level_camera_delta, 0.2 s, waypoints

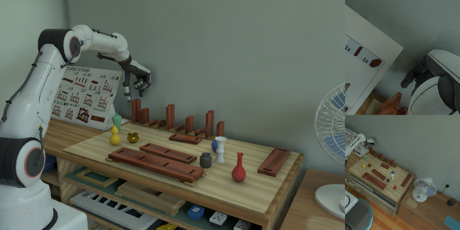R -181 324 1471, 3 100 6, 54 -7 84, 43, tips 22 22 177, 22 111 178, 9 62 106, -14 57 94, -30 56 85. Base. Camera 475, 0 28 96, 100 0 0

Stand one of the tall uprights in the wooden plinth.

R500505499500500500499t500500500i500500500m500500499r500500499l500500500 B500500500
